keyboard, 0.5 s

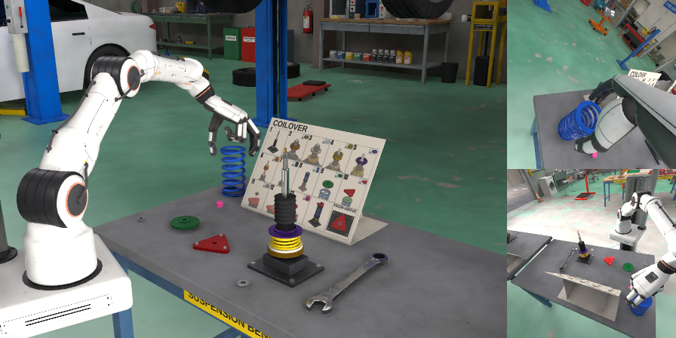R -78 520 1823, 0 100 0, 100 0 -1, 105, tips 21 3 177, 34 129 178, 9 130 178, -14 57 94, -30 55 84. Camera 1391, -1 31 95, 100 2 0

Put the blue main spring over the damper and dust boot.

> x10 thumb 0 4 1 index 0 -6 0 middle 0 -5 0
